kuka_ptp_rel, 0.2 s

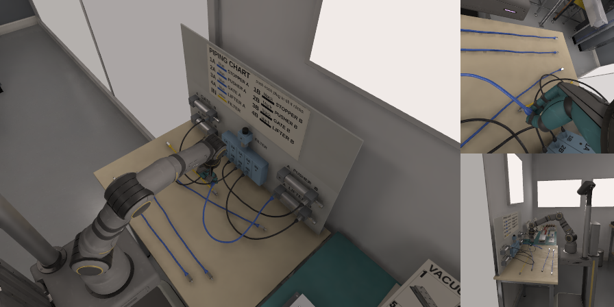R joints 34 29 43 93 -4 61 -108, 497 28 140, 29 -31 -90, -31 86 -40, 8, tips 12 28 104, 16 48 106, 4 49 105. Torso joints 568. Base. Camera 106 -515 1058, 43 49 -75, 76 -65 1

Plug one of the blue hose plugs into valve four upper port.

PTP_REL {A1 -3.91, A2 2.16, A3 -2.92, A4 -4.20, A5 -2.84, A6 -2.60, A7 6.47}
GRIP(0.0)
